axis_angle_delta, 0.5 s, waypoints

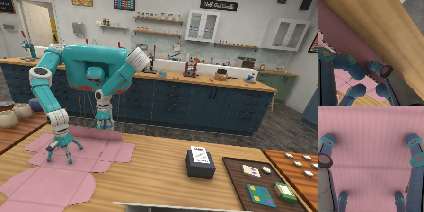R 511 -13 813, 0 0 -100, -70 -71 0, 126, tips 0 -73 123, 72 0 123, 0 73 123, -73 0 123. L 357 126 870, 17 0 -99, -98 3 -17, 7, tips 0 1 124, 19 0 91, 0 -19 91, -19 0 91. Base. Camera 1075 429 1387, -91 2 -41, -2 100 9

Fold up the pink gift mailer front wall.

right position: -0.1 0.0 -0.4; rotation: -0.23 -0.87 0.44 0.1; thumb: 0.0 0.1 0.0; index: -0.2 0.0 0.2; middle: 0.0 -0.3 0.1; ring: 0.3 0.0 0.1
left position: 2.6 -0.2 -0.1; rotation: -0.75 -0.66 -0.11 0.1; gripper: 0.6; thumb: 0.0 -0.3 -0.1; index: 0.0 0.0 0.0; middle: 0.0 0.0 0.0; ring: 0.0 0.0 0.0
base: 0.0 0.0 0.0
